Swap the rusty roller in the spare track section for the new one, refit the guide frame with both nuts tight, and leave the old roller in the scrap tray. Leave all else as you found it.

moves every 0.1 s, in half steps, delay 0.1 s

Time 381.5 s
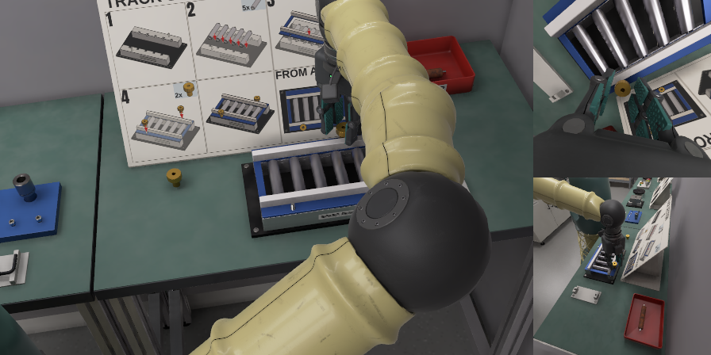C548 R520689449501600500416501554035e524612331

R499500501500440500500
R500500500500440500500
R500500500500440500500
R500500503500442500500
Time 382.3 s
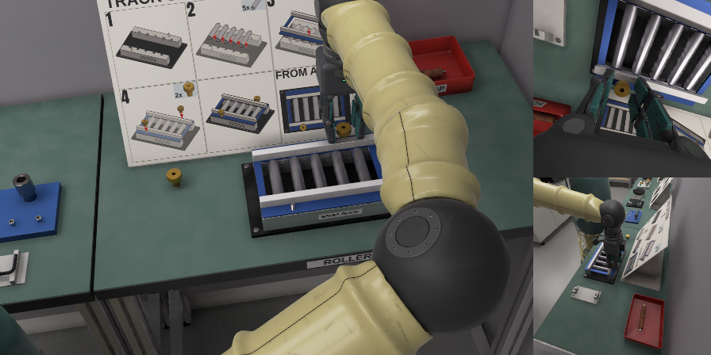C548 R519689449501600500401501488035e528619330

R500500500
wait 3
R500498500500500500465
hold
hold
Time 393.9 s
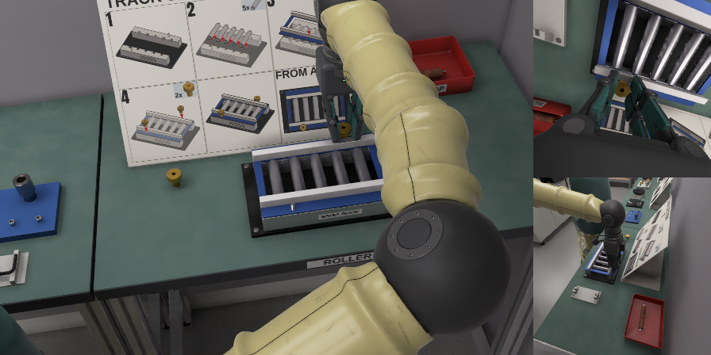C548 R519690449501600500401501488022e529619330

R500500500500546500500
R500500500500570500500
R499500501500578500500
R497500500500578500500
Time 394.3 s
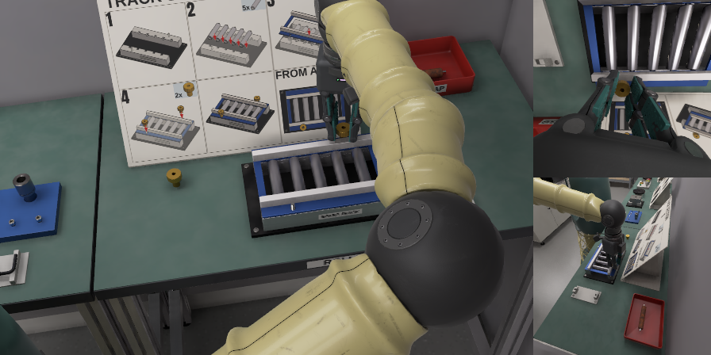C548 R519690449501600499406501533022e526615331

R497500500500576500500
R497500500500576500500
R499500501500578500500
R499500501500578500500
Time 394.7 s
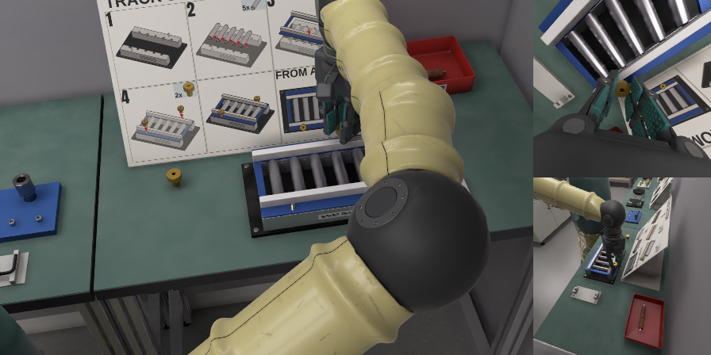C548 R519690449500600499441501581022e522609332

R499498501500578500500
R499500501500578500500
R497500500500576500500
R497500500500576500500
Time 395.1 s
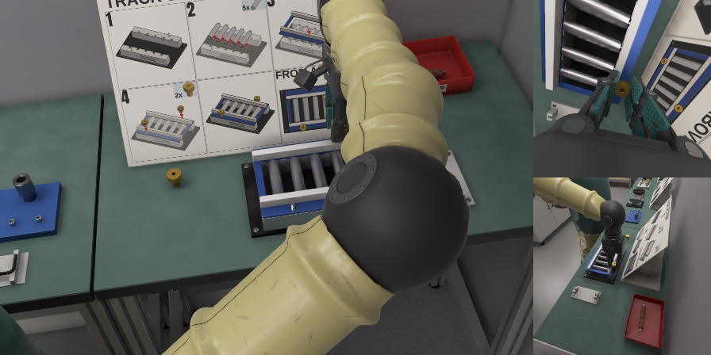C548 R519690449499600499497501600022e517603333

R499498501501578499500
R499498501501578499500
R499498501500576500500
R499498501500576500500
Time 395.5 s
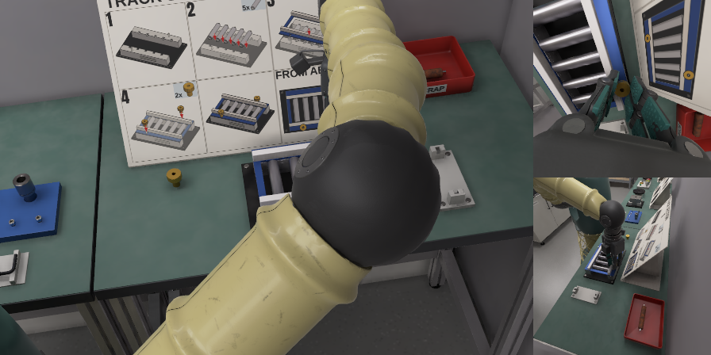C548 R519690449499600500553501585022e511597335

R499498501500578500500
R499498501500578500500
R499498501500578500500
R499498501500576500500
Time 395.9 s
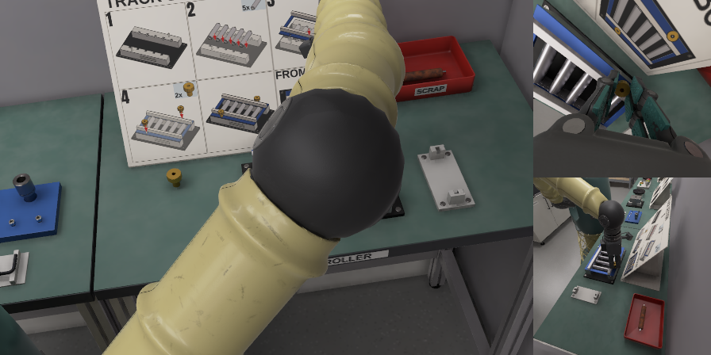C548 R519690449499600501592501539022e503590338

R499498501500562500500
R499498501500532500500
hold
hold
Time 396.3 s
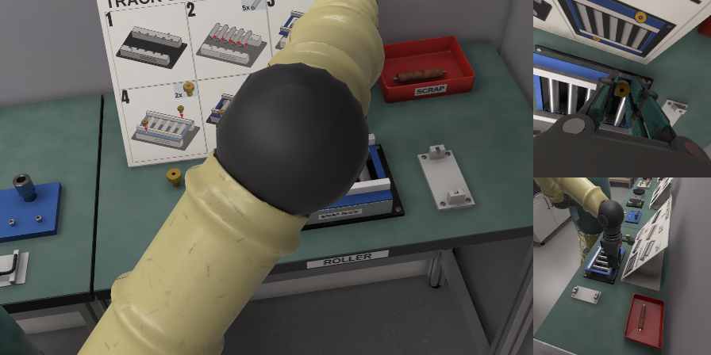C548 R519690449499600501599501511022e498587339

R500500500500500500515
R500500500500500500513
hold
hold
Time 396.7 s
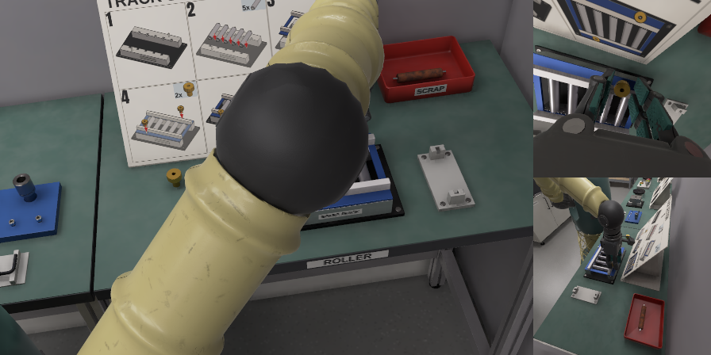C548 R519690449499600501599501511035e498587339

hold
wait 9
R499500501500488500500
R499500501500464500500
R500500500500446500500
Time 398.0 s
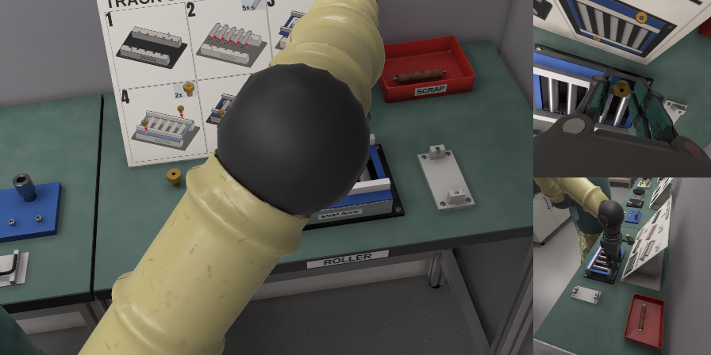C548 R519690450499600501598501519035e500588339

R500500497500440500500
R501500499500440500500
R500500500500440500500
R500500500500440500500
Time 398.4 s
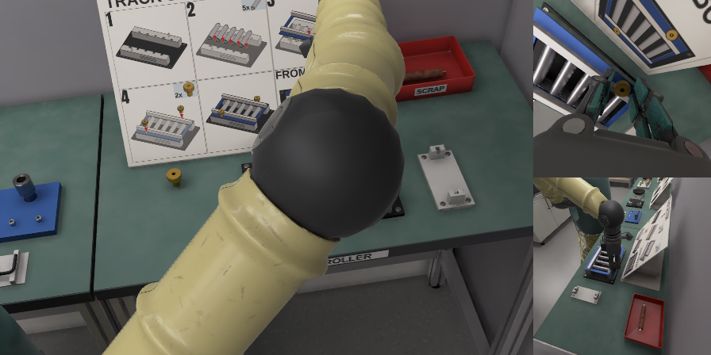C548 R519690449499600500580501561035e507594336

R499500499500440500500
R497500500500442500500
R499500501500442500500
R500500500500440500500
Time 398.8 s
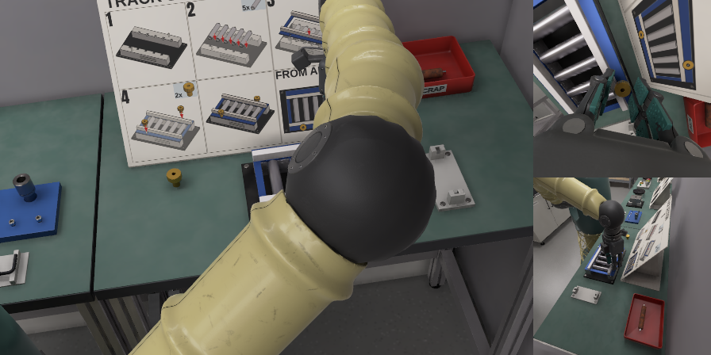C548 R519690449499600500544501590035e513599334

R500500500500440500500
R500500500500440500500
R500500500500440500500
R500500500499440499500
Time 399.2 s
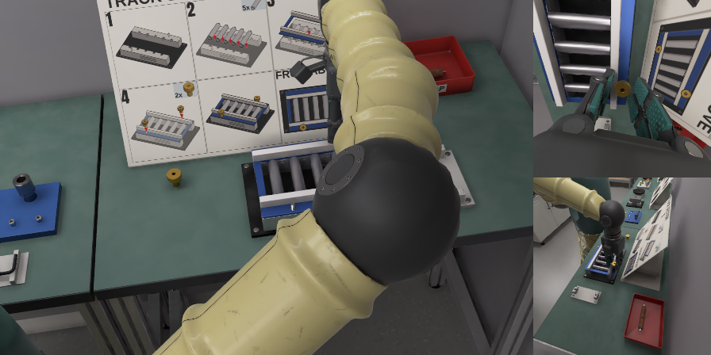C548 R519690449499600499499501600035e518604332

R500500500500440500500
R499500501500440500500
R500500500500442500500
R500500500500442500500
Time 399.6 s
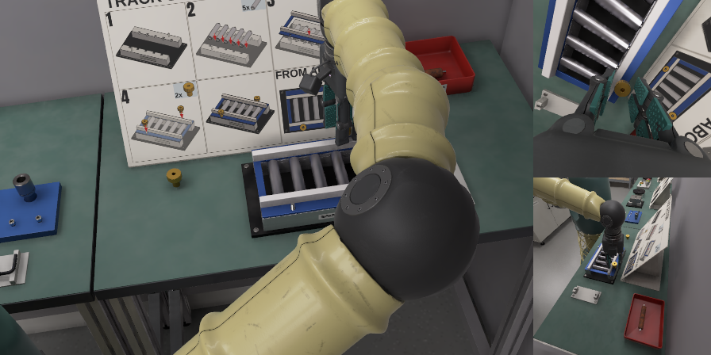C548 R519690449500600499454501589035e522609332

R500500500500440500500
R499500499500440500500
R497500500500440500500
R499500501499440499500
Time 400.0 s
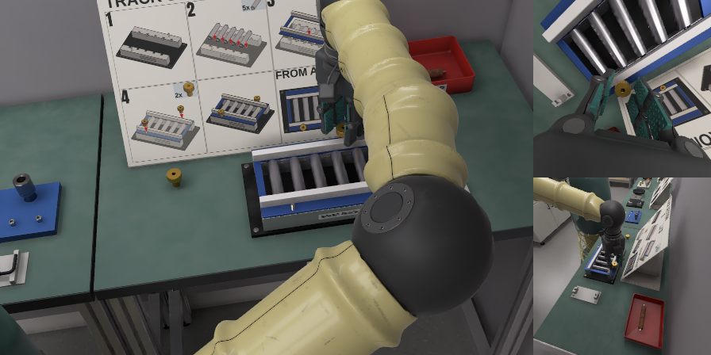C548 R519690449500600499419501559035e525614331

R499500501500440500500
R500500500500440500500
R501500499500440500500
R500500500500440500500
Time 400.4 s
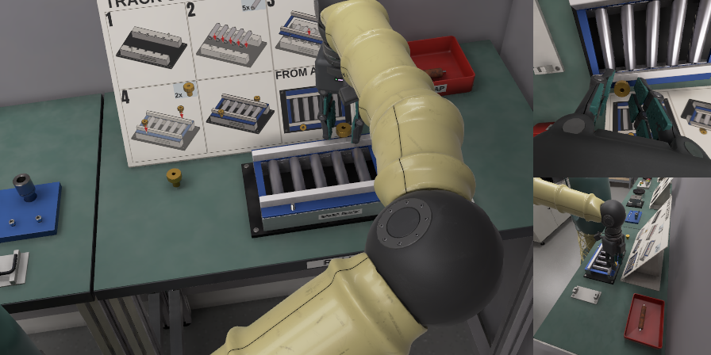C548 R519690449501600499401501516035e528618330

R499500501500452500500
R499500501500478500500
hold
R499500501500500500500
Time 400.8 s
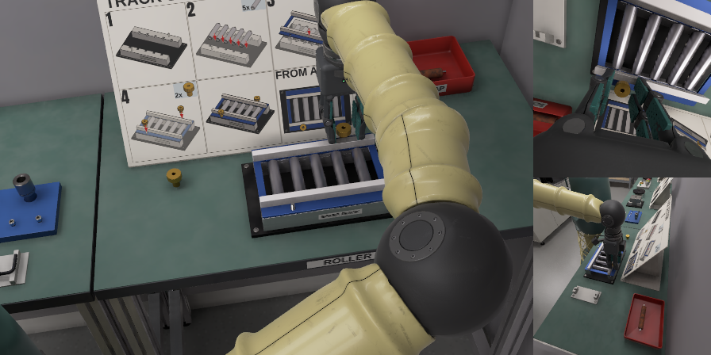C548 R519690449501600500401501489035e529620330

hold
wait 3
R500498500500500500465
hold
hold
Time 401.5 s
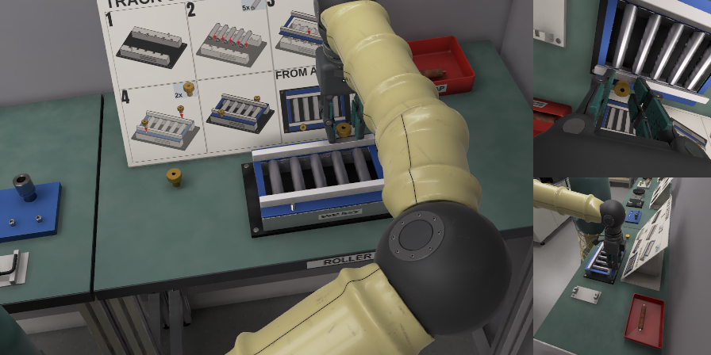C548 R519690449501600500401501489023e529620330

R500500500
hold
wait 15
R500500500500514500500
R500500500500546500500
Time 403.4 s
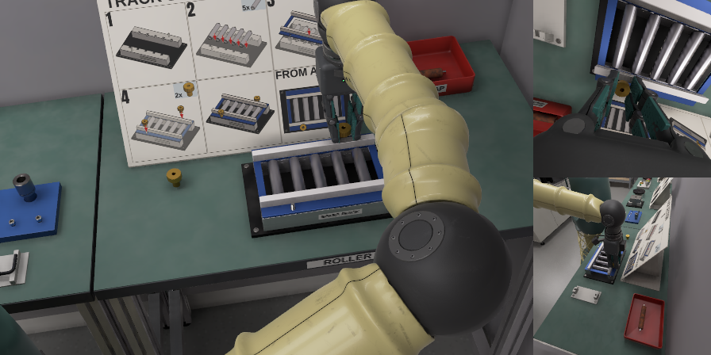C548 R519690449501600500401501490022e529620330

R500500500500570500500
R499500501500578500500
R499500501500578500500
R499500501500576500500
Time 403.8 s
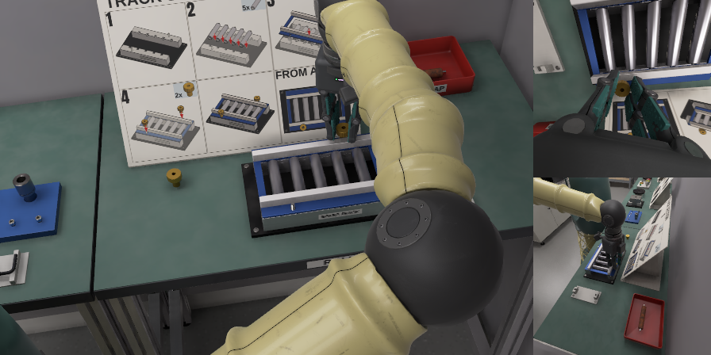C548 R519690449501600499409501541022e525614331

R499500501500576500500
R499500501500578500500
R500500500500578500500
R499500499500578500500
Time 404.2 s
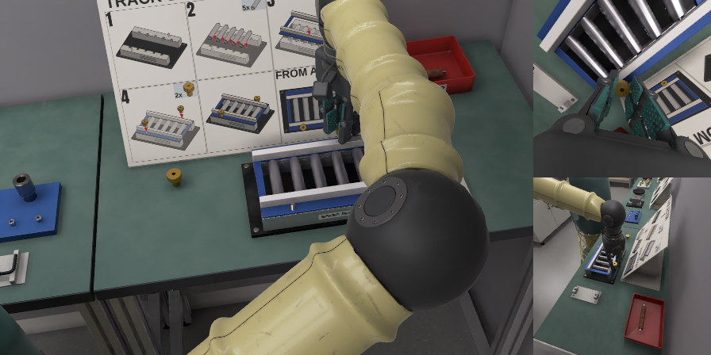C548 R519690449500600499448501585022e521608332

R499500499500578500500
R499500501500576500500
R499500501500576500500
R499500501500578500500
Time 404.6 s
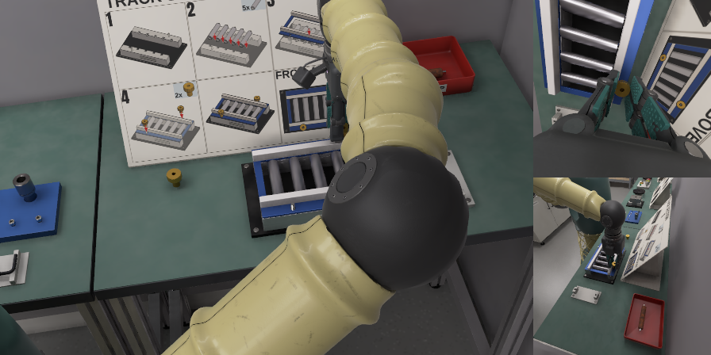C548 R519690449499600499505501600022e516602333

R499500501500578500500
R499500501500576500500
R499500501500576500500
R499500501500578500500
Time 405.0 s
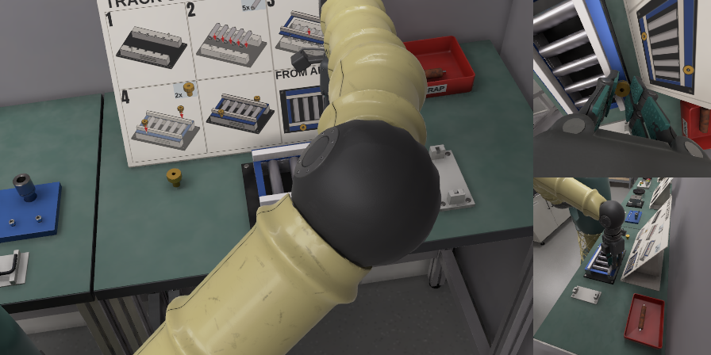C548 R519690449499600500560501580022e510596335

R499500501500578500500
R499500501500578500500
R499500501500576500500
R499500501500562500500
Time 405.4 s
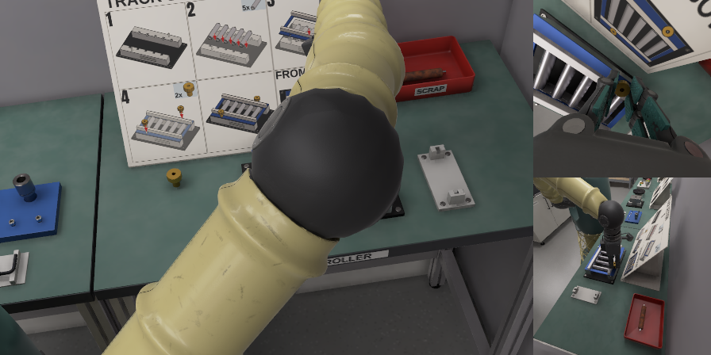C548 R519690449499600501595501532022e502589338

R499500501500532500500
hold
hold
R500500500500500500514
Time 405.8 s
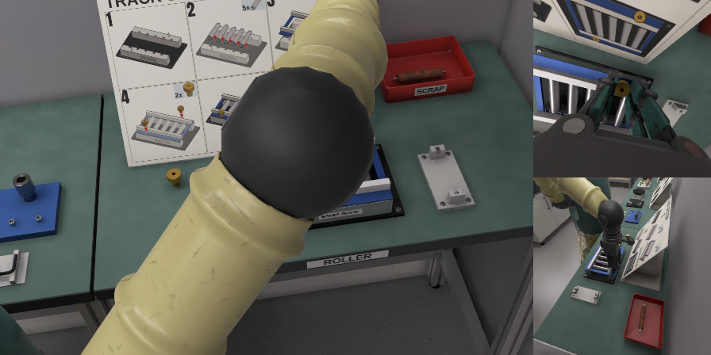C548 R519690449499600501599501511022e499588339

R500500500500500500513
hold
hold
hold
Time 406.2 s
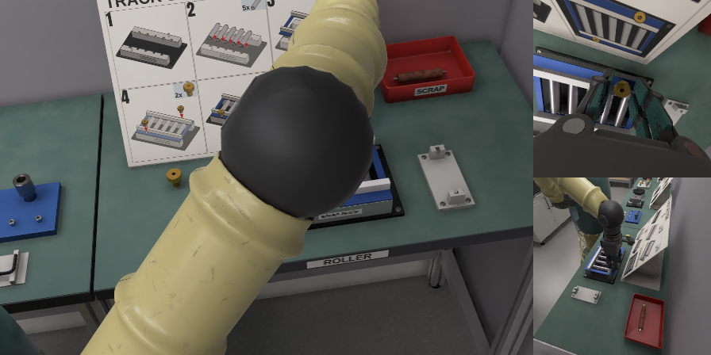C548 R519690449499600501599501511035e499588339

hold
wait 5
R499500501500488500500
R499500501500464500500
R500500500500446500500
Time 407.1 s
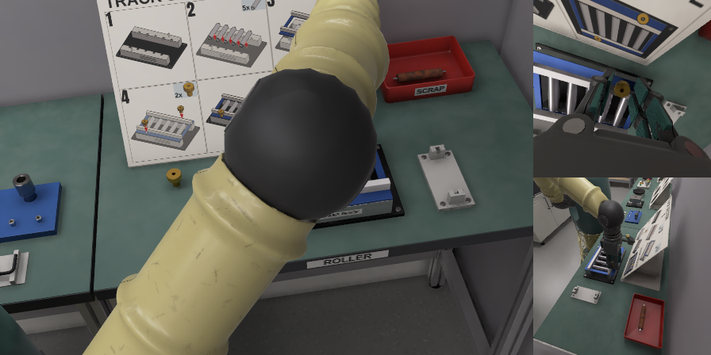C548 R519690450499600501597501523035e501589338

R500500500500440500500
R499498499500440500500
R499500499500440500500
R500500500500440500500
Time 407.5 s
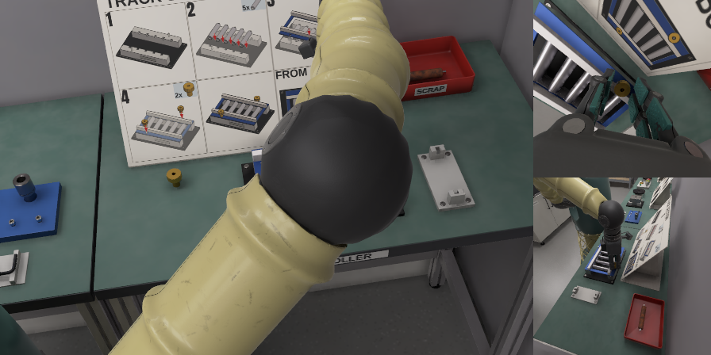C548 R519690449499600501576501564035e508594335

R500500500500440500500
R499500501500440500500
R499500499500440500500
R500500500500442500500
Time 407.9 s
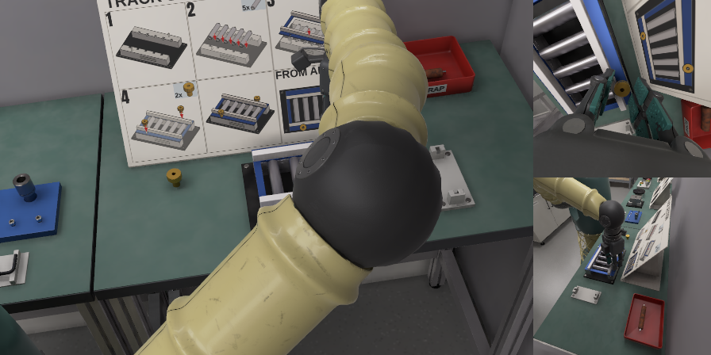C548 R519690449499600500539501592035e514599334

R500500500500442500500
R497502500500440500500
R499500501500440500500
R500500500499440499500
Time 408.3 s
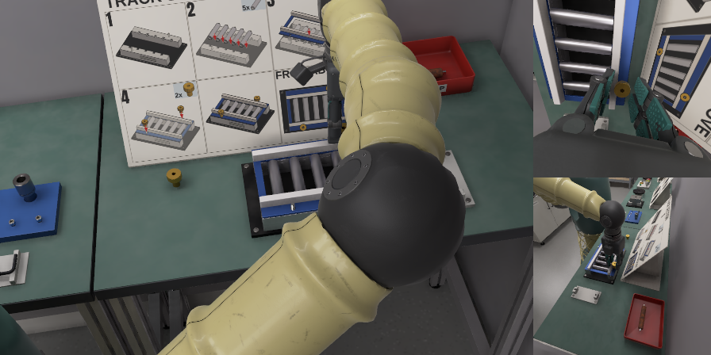C548 R519690449499600499494501600035e518605333

R500500500500440500500
R499500501500440500500
R500500500500440500500
R500500500500440500500
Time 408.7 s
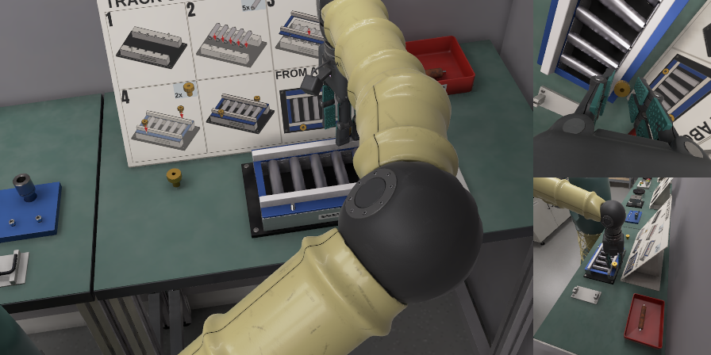C548 R519690449500600499450501586035e522610332

R500500500500440500500
R500500500500442500500
R500500500500442500500
R499500499499440499500
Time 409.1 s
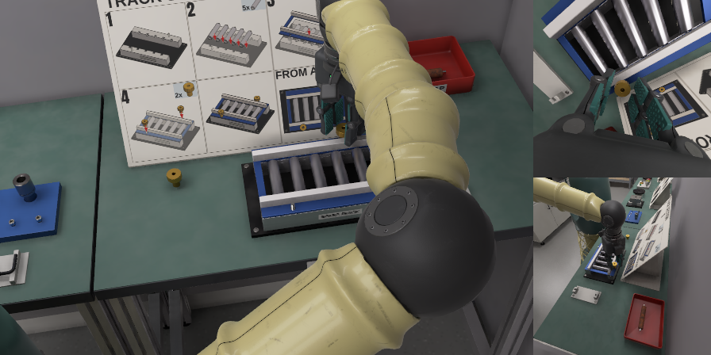C548 R520690449500600499417501555035e525614331

R497500500499440499500
R499500501500440500500
R500500500500440500500
R501500499500440500500
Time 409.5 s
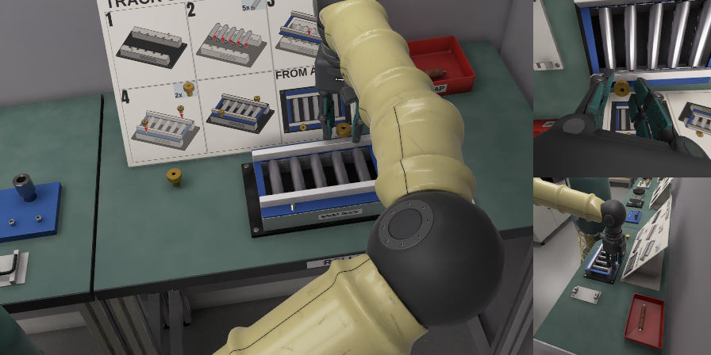C548 R519690449502600499401502511035e528618331

R499500501500452500500
R500500500500476500500
hold
hold
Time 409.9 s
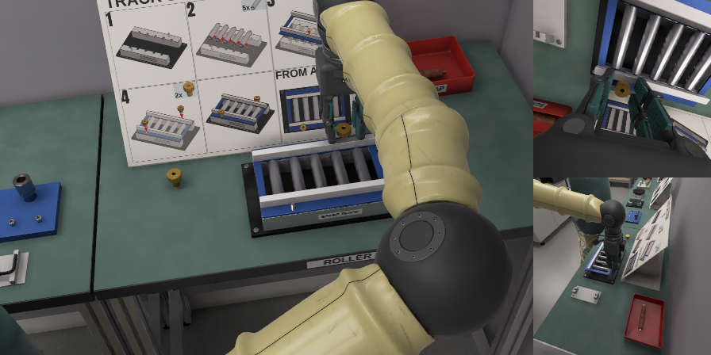C548 R520690449502600500401502489035e529620330

R499500501
hold
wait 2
R499498501500500500465
hold
